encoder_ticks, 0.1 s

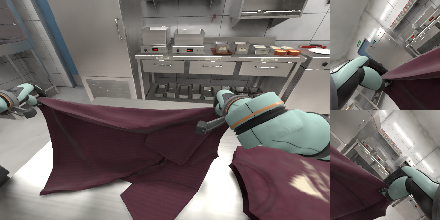R joints 84 49 -47 129 77 -131 123, 532 -88 242, 47 0 -88, 88 0 47, 0, tips 13 37 102, 17 49 105, 5 48 105. L joints 0 86 28 115 57 -64 72, 534 504 241, 54 18 -82, -77 -28 -57, 0, tips 16 -35 103, 19 -47 105, 8 -46 105. Torso joints 180. Base. Head 8 25. Camera 196 15 491, 79 13 -60, 14 -99 -3
3008,2609,1514,3514,2925,563,3448,0,13,37,102,17,49,105,5,48,105,2043,3027,2364,3360,2697,1321,2869,0,16,-35,103,19,-47,105,8,-46,105,180,0,0,2048,2139,2332

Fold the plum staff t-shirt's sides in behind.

3007,2609,1514,3513,2924,564,3448,0,17,63,86,17,27,94,4,37,99,2044,3027,2363,3360,2696,1321,2869,0,18,-63,86,16,-26,93,4,-35,99,180,0,0,2048,2141,2336
